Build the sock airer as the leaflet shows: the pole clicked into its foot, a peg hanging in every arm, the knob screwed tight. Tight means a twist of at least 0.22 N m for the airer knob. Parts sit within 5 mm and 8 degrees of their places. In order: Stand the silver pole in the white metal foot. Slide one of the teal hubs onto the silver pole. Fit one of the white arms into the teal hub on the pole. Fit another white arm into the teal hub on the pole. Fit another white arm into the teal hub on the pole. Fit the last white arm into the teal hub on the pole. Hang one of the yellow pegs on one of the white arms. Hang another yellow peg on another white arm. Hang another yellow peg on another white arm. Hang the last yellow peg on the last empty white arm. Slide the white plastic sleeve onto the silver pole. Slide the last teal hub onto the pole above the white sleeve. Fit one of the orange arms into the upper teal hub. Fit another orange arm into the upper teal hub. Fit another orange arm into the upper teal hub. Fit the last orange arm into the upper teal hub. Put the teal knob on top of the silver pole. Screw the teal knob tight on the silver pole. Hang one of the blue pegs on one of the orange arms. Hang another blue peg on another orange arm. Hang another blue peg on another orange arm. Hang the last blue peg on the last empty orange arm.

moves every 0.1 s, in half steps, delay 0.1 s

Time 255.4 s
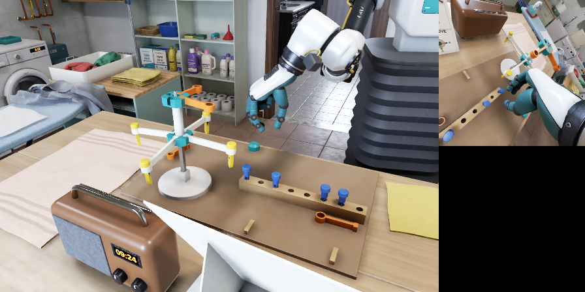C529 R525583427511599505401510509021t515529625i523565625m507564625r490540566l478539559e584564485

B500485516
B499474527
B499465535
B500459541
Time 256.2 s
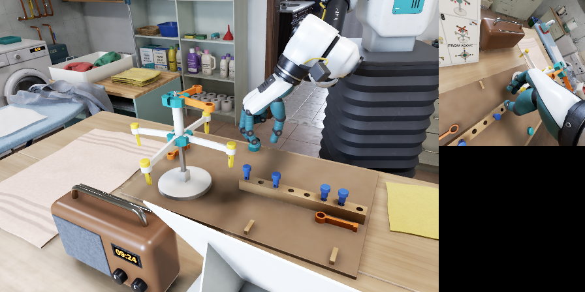C529 R520583406510599507401511490021t515529625i523565625m507564625r490540566l478539559e567564475

B500471530
B500481520
hold
hold
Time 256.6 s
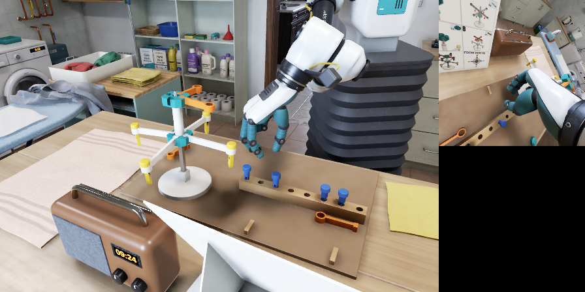C529 R520583399509599508402510483021t515529625i523565625m507564625r490540566l478539559e563564471

hold
hold
hold
hold
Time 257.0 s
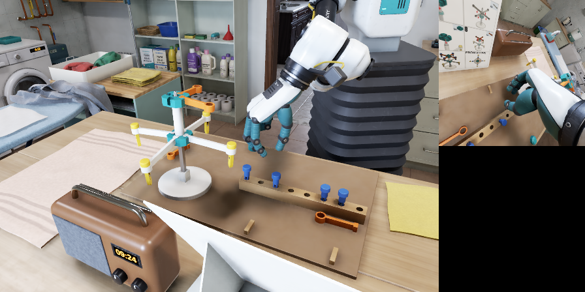C529 R521583400509599508402510483021t515529625i523565625m507564625r490540566l478539559e563564471

hold
hold
hold
R519510500501494498500
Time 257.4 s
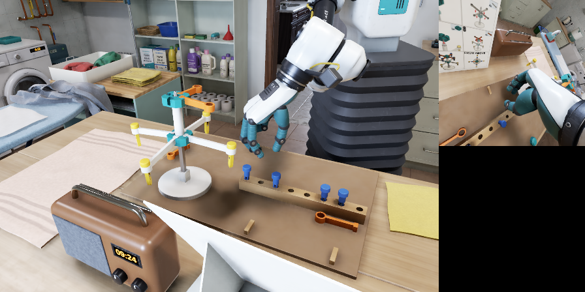C529 R520583400509599508402510483021t515529625i523565625m507564625r490540566l478539559e562564471

R533528495501484496500
R553550489505470491500
R567562487506456487500
R579576488507444483500
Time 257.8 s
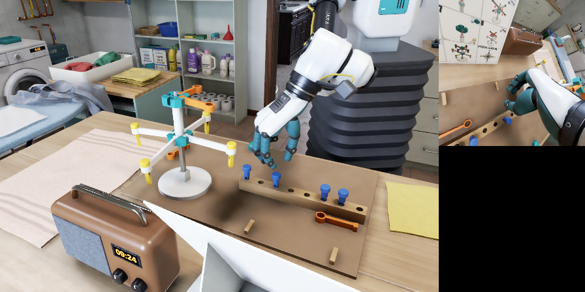C529 R530593397513598513408517465021t515529625i523565625m507564625r490540566l478539559e567568473

R583578490508438481500
R585580490508434480500
R583578490508436480500
R580574491507446483500
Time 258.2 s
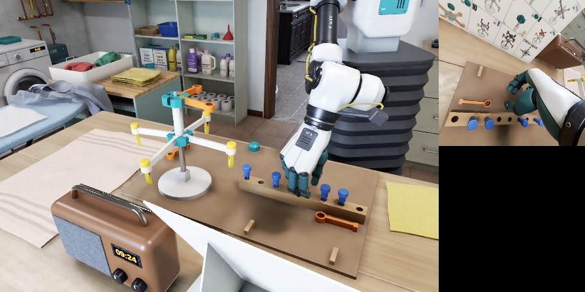C529 R547609395518595526435531430021t515529625i523565625m507564625r490540566l478539559e572573476

R575568494506456487500
R558550495502470492500
R539532497502482494500
R519514500
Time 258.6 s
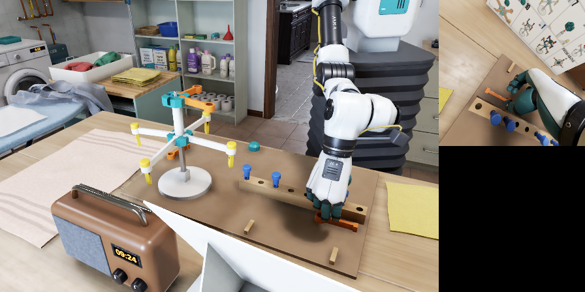C529 R559621394517593534456538418021t515529625i523565625m507564625r490540566l478539559e577573476

hold
hold
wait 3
R500496500
hold
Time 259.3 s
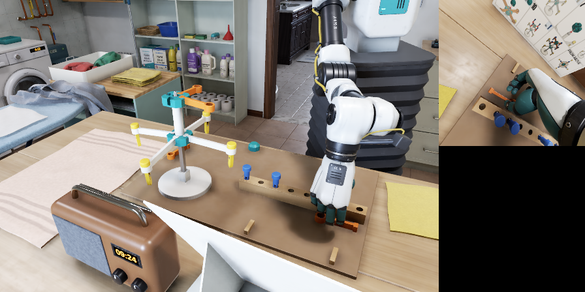C529 R559622394517593534457538418021t515529625i523565625m507564625r490540566l478539559e577573476

hold
hold
R502514501t500502500
R500532500498500501500t501506498i500497499m500498499
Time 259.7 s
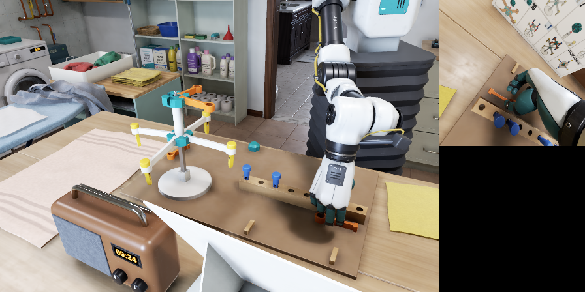C529 R559623393517593534457538418021t515529625i523565625m507564625r490540566l478539559e577573476

R500536500t500501500i500499500m499500500
R500524500t501504499i500498499m500498499
R502510501t501506498i500497499m500497499r500500497l501500498
Rt501510497i499496499m500495498
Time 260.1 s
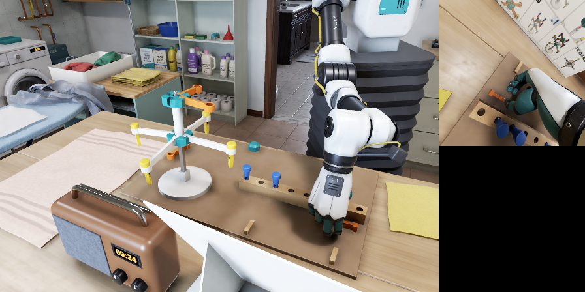C529 R559629393517593533457537418014t515533623i523562624m506562624r490540565l478539559e578573476

R503498503r500500497l501501497
Rt500505499m500498500r500500497l501501497
Ri500499500r500500497
R499500502t499491503i501503501m500504502r500500502l500500502
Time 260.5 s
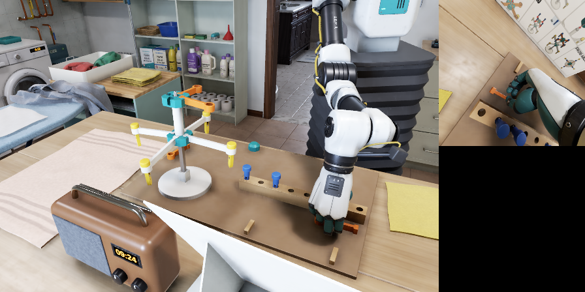C529 R559629393517593533456537418005t516539622i523559624m506559624r490540561l479540555e578573476

R498500501t499489503r500499503l499499502
R493500502t499488503i501503501
R490498499t500492502r500500502l500500502
R486496498
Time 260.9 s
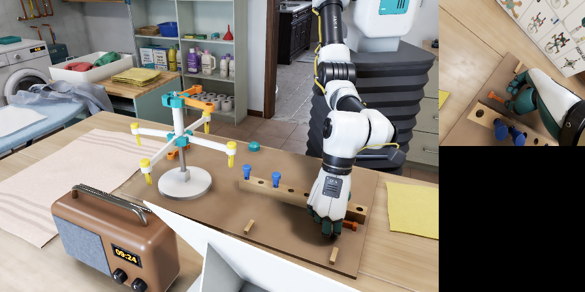C529 R557629392517593533456537418021t515527625i524562625m506563625r490539564l478539557e577572475

R485496495t500499500
R482498497t500503499r500500501l500500501
R480498496t500505499
R482500497t500505499
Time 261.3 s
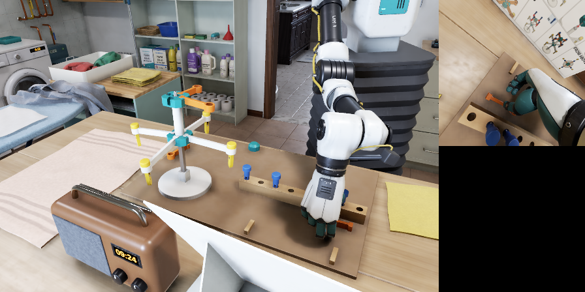C529 R554629391517593533457537418021t515526625i524562625m506563625r490540566l478539559e575570474

R485500495t500506499
R488500498
R490500499500500500500t500507498
hold
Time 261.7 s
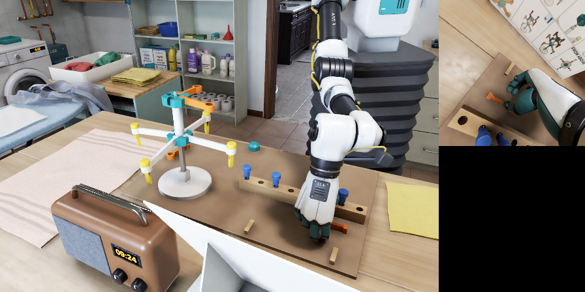C529 R551629390517593533457537418020t515528625i524562625m506563625r490540566l478539559e573568472

Rt499507498
hold
hold
Rt500505499
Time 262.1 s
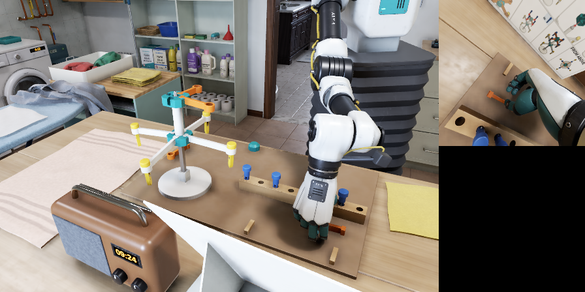C529 R550629390517593533457537418017t515531624i524562625m506563625r490540566l478539559e573568471

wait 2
R503482505t500502500i500502500m500502500
R505464506498498501500t500501500
R506460506493498510500t500497500i500502500
R512470510486498519500t500496500
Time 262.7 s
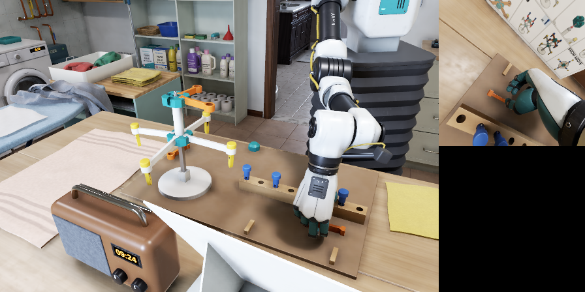C529 R550625390516593532457536417016t515533624i524564625m506564625r490540566l478539559e573570474

R517478513479496527500
R520482517476496532500t500498501
R523486520472496536500
R523488520472496537500
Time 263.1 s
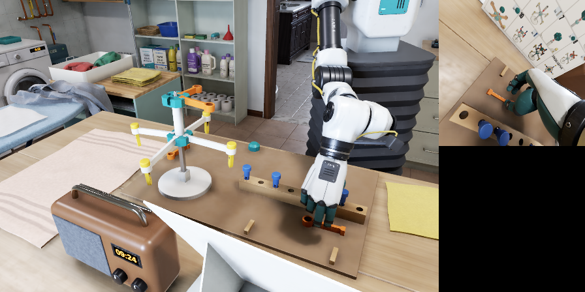C529 R553621392497598518454514413021t515529624i524565625m506565625r490540566l478539559e580581485

R519492518477496533500
R516494515485496523500
R510496507492498512500
hold
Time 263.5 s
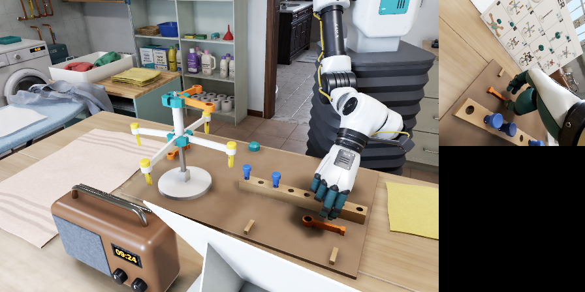C529 R555620395477597504455493411021t514529625i524565625m506565625r490540566l478539559e587586493

hold
hold
R501496502
R499504502
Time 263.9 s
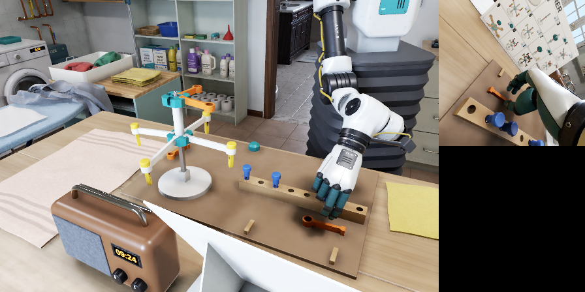C529 R555620395476597503455492411021t514529625i524565625m506565625r490540566l478539559e587586493

R496520501498500499500
R494532500
R494536500
R496532499
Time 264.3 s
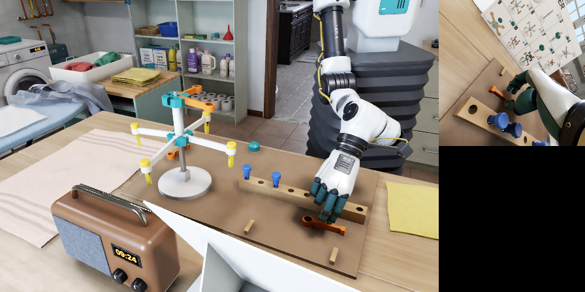C529 R554625394476597503455492411021t514529625i524565625m506565625r490540566l478539559e586586494

R498528501
R499518502
hold
R501502502501500498500t501500500
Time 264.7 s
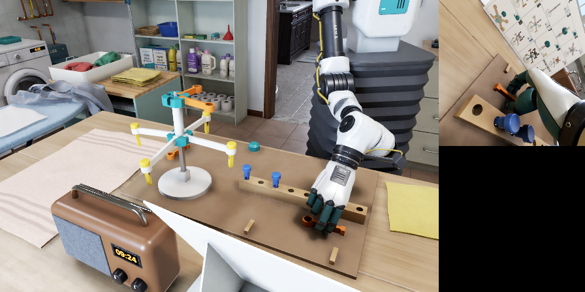C529 R553630394476597503455491411021t514529625i524565625m506565625r490540566l478539559e585586494

R501502502
hold
Rt501505500i500496500m500495500
hold
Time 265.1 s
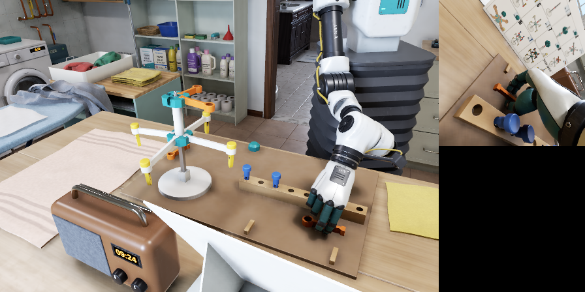C529 R553630394477597503455492411021t514529624i524565625m506565625r490540566l478539559e585586494

Rt501506500i500495500
Rt501506500i500495500m500495500
Rt501506500i500495500m500495500
Rt501506499i500495500m500495500
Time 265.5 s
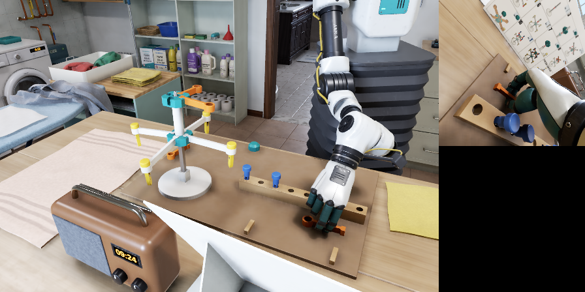C529 R553630394477597503455492411010t514534625i524558625m506558625r490540566l478539559e585586494

Rt501507499i500495500m500495500
Rt501502499m500500499
Rt502508498i499498499m500498499
Rt502514495i498496497m500495497r500500498l501500498
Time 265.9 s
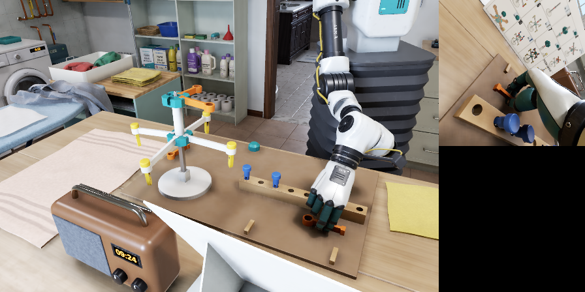C529 R553630394477597503455492411005t514535625i524555626m506556625r490540566l478539559e585586494

Rt503519494i498494497m499492497r500500497
Rt503517494m499492496l501501497
Rr500500497
Ri499493497r500500497l500500498
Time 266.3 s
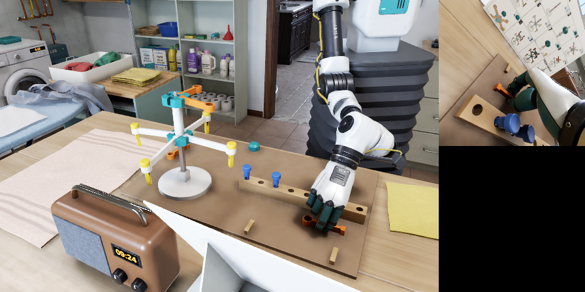C529 R553630394477597503455492411003t514538624i523555625m506556625r490540563l479540557e585586494

Rr500500497l500500498
hold
R502490501r500501497l500501498
R502472501
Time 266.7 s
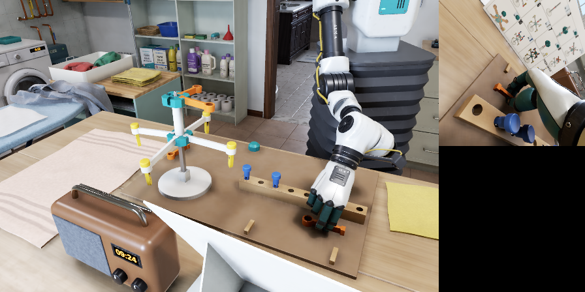C529 R553630394477597503455492411003t514538624i524555625m506555625r490540560l479540554e585586494

R502450499t502513496i498494498m500493497r500501498l500501498
R504434501502496501500t501511496i499495498m500494497r500501498l500501498
R502414499504492501500
R497396497508486502500r499501499
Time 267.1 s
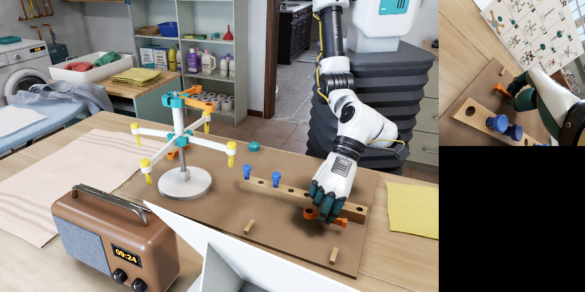C529 R553621394477597503457493410003t514537624i524555625m506555625r490541557l478542552e585586492

R490380491510482501500t502512496r499501499l500500499
R490372486513478500500r499502499
R492370485515476500500t502514495i498494498
R493368489514472502500t501512496i499495498
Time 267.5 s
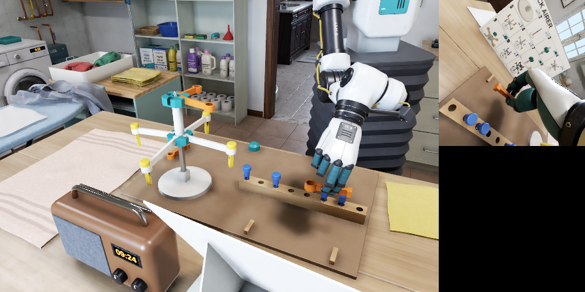C529 R551597392476597507469499405003t514537624i524555625m506555625r490543556l478542551e581579482

R490368493514472502500i499495499
R487372494515474500500t501513496i499494498
R488378492513478500500t501514496m499493497
R493388489510482501500t501511496i499495498m499494497
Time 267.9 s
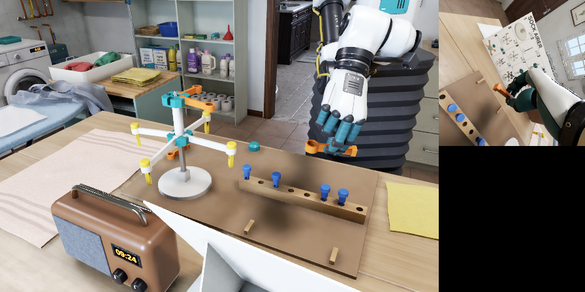C529 R549571390473596512488509401003t514537624i524555625m506555625r490543556l478542551e576565469

R497410491506488500500
R500432494504494499500
R499456496502496501500
hold
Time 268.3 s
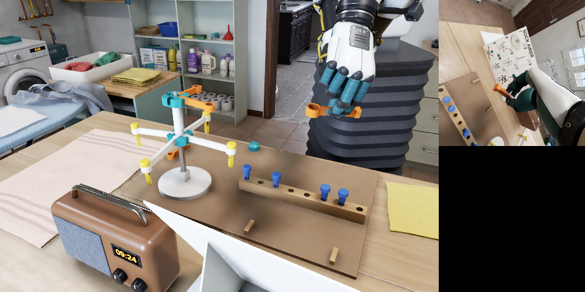C529 R547555388472595514496513401003t514537624i524555625m506555625r490543556l478542551e575555462

R501494502500500500500
hold
R503496503
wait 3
R506496502
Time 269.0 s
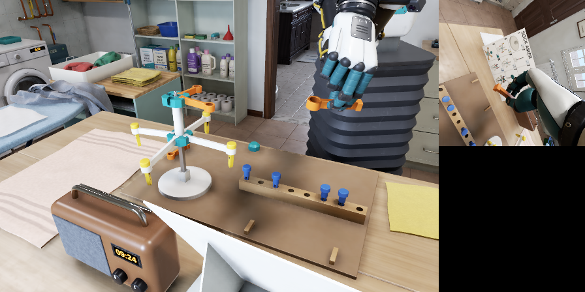C529 R547553387472595514496513401003t514537624i524555625m506555625r490543556l478542551e575555462

hold
R503496503
hold
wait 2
B497495496
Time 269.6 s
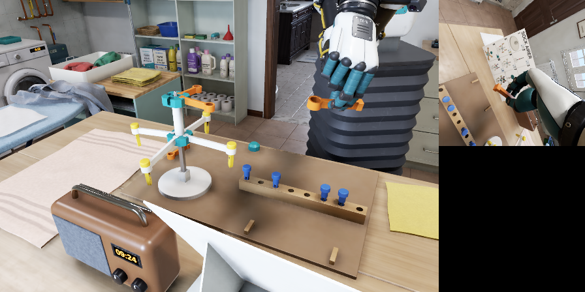C529 R548553387472595514496513401003t514537624i524555625m506555625r490543556l478542551e575555462

B492487488
B486478480
B482471474
B480468472
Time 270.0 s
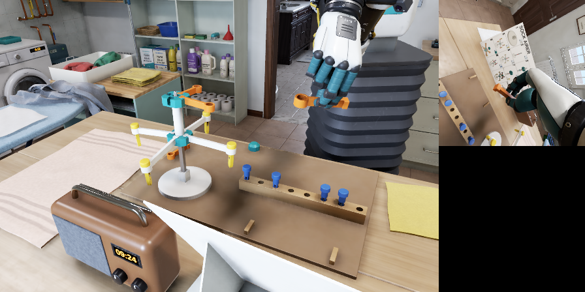C529 R537553394472595515492514401003t514537624i524555625m506555625r490543556l478542551e563555469

B480468472
B483473476
B487479482
B493489490
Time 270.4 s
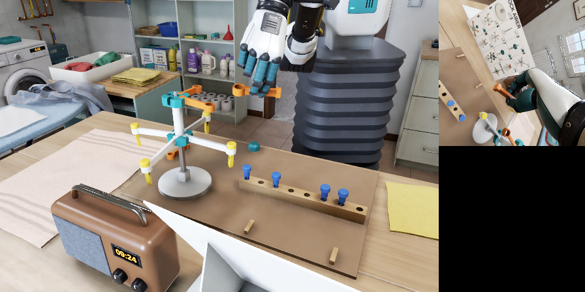C529 R511553411474595517485513402003t514537624i524555625m506555625r490543556l478542551e548554481

B497494494
B497489490
B495479482
B492470475
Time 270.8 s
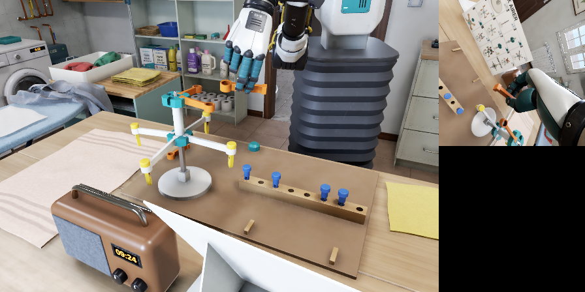C529 R507553414474595518482514403003t514537624i524555625m506555625r490543556l478542551e541554485

B490464471
B490463470
B491466473
B493475479
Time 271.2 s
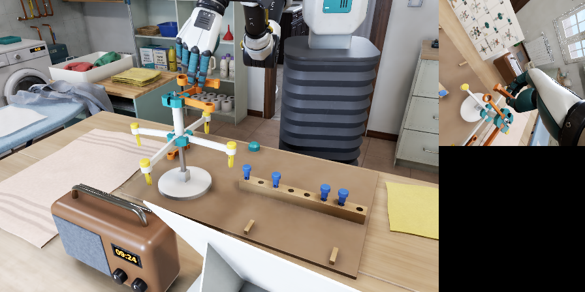C529 R478553431476595520474513404003t514537624i524555625m506555625r490543556l478542551e521555497

B496485487
hold
hold
hold
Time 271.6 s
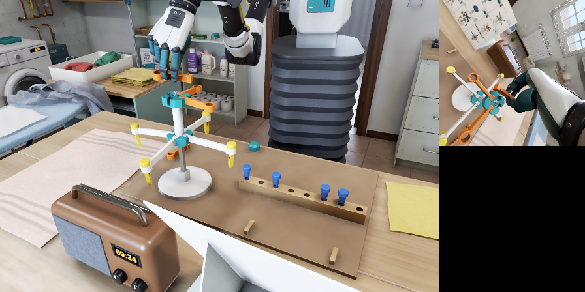C529 R471553436477595520471513405003t514537624i524555625m506555625r490543556l478542551e518554500

hold
hold
hold
hold
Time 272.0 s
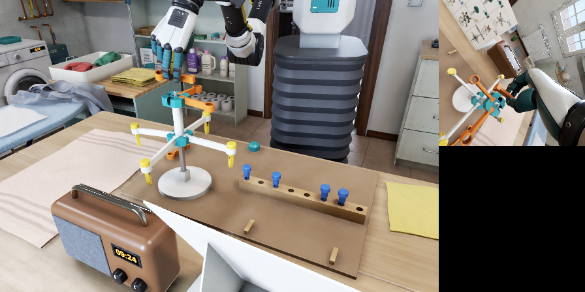C529 R471553436476595521471513405003t514537624i524555625m506555625r490543556l478542551e516555501

hold
hold
hold
R498492499499488502500t501511497
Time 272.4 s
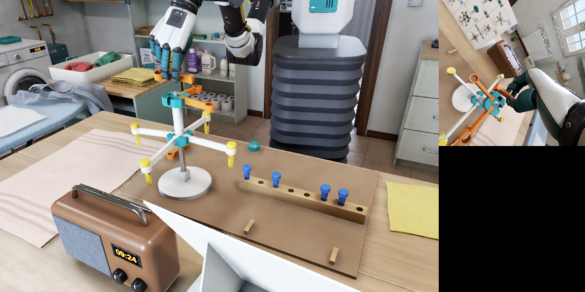C529 R471553436476595521471513405003t514537624i524555625m506555625r490543556l478542551e517555500

R492490498499472504500
R490492497500454506500
R490494497500442508500t501512496i498495498
R493494496500434508500t501513496i498494498m500493497
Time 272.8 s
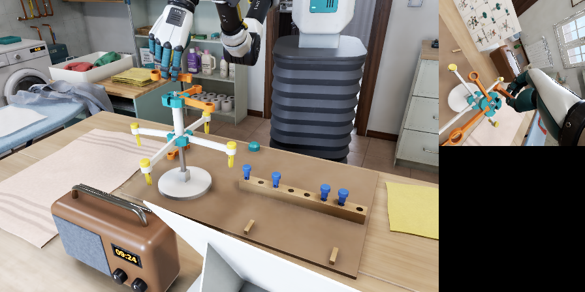C529 R469553435469594515493513401003t514537624i524555625m506555625r490543556l478542551e512555502

R494496494500430508500t501515495i498493498
R493496496498428508500i499493497m500492496
R490494497498432508500t501515495
R490494497498438508500
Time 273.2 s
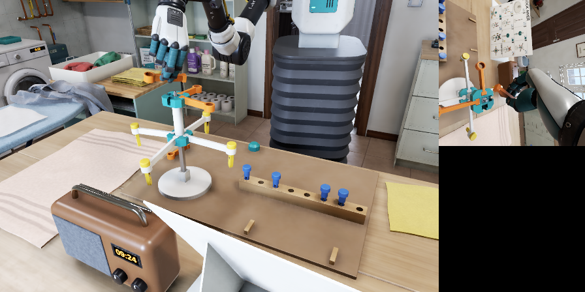C529 R466552433461592496541514410003t513537624i523554625m506555625r490543556l478542551e504553506

R492496498498448506500
R495498496498458506500
R497498497498464506500
R499502498501468504500t501513496i499495499m499493497
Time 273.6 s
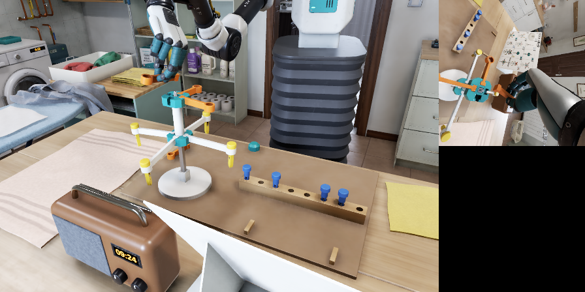C529 R464552431460590481569516429003t513537624i524554625m507555625r490543556l478542551e499550507

R498502499501472502500t501511497i499496499m499494498
R498508501499474502500
R499514504499476504500m500494497
R501526504499484502500
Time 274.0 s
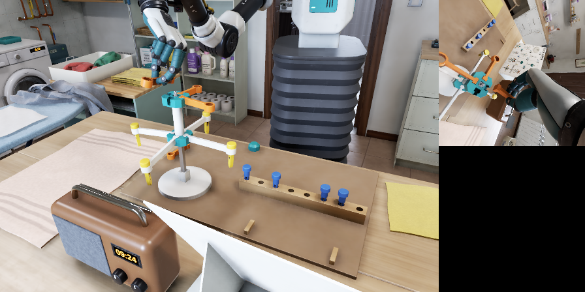C529 R463554430463589473581517445003t513537625i524555625m506555625r490543556l478542551e497548508

R503528503
R505520504
hold
hold
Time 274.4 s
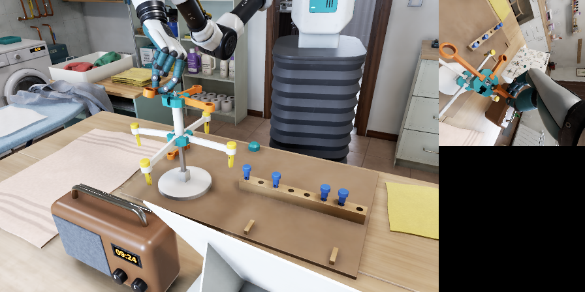C529 R463559430464589472584518449003t513537625i524555625m507555625r490543556l478542551e497551510

hold
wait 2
R499496502
hold
hold
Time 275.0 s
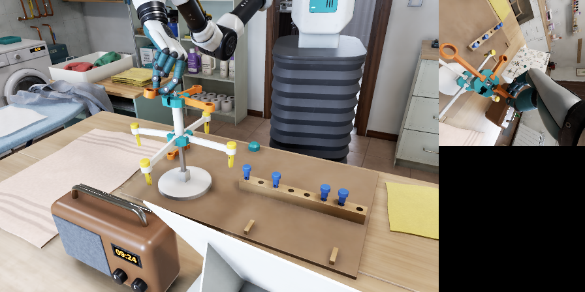C529 R463559430464589472584518448003t513537625i524555625m507555625r490543556l478542551e497551510

hold
R505502497501506504500
R506508494501510509500
R508512494
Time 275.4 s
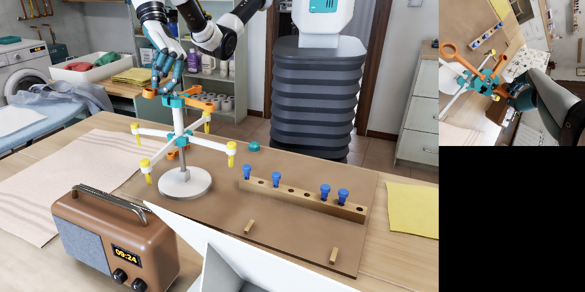C529 R463560430462588473582519446003t513537625i524555625m507555625r490543556l478542551e498552509

R507508498
R503504503
R503500505
R503498505502502501500t502511496m499494497
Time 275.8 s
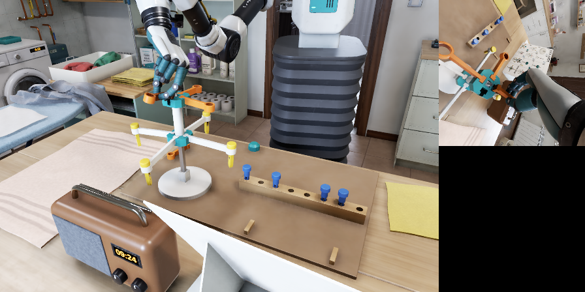C529 R464562429459588474581521445003t513537625i524555625m507555625r490543556l478542551e499553509

R503500503505502497500
R502502499512500493500
R499504496518500489500
R498502493522500488500
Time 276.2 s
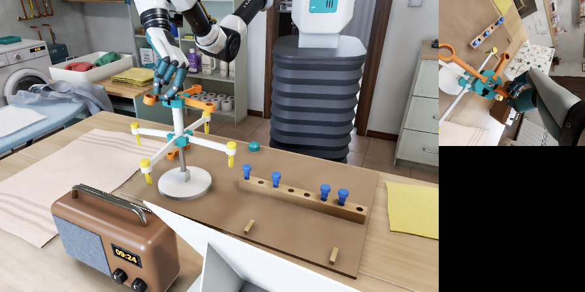C529 R463563430462590480581522446003t514537624i524555625m506555625r490543556l478542551e500548506

R500504494522500490500
R504502495512500493500t502512496
R505500497502500494500t502514496i499495498m499493497
R504498501492500485500t502512497
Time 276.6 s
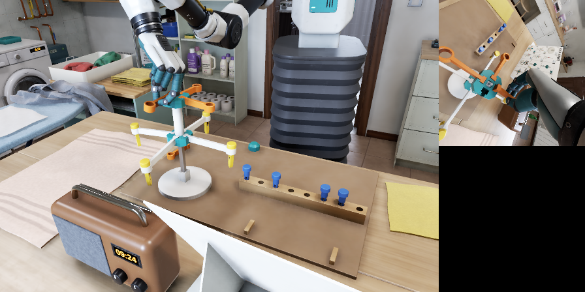C529 R463565429469595491583523448003t514537624i524555625m506555625r490543556l478542551e500540502

R496496505486500477500i499496499
R492498506483500472500t502514495i499496498m500493496
R494500506483500472500t502512496
R496500505489500480500t501514495i499495498
